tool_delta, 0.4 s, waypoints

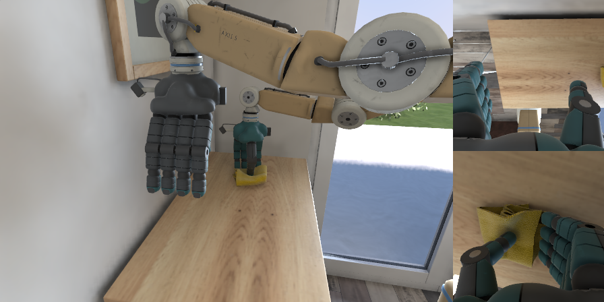R 86 440 923, -1 99 -11, -5 11 99, 46, tips 0 -38 181, 43 34 183, 14 34 183, -14 34 183, -43 34 183. L -72 227 504, 0 100 0, 20 0 98, 156, tips 0 97 180, 43 -93 183, 14 -93 183, -14 -93 183, -43 -93 183. Camera 1423, 0 38 93, 100 0 0

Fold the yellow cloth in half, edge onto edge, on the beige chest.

R500495503500500500465t500525492i500488498m500488498r500488498l500488498 L500500500
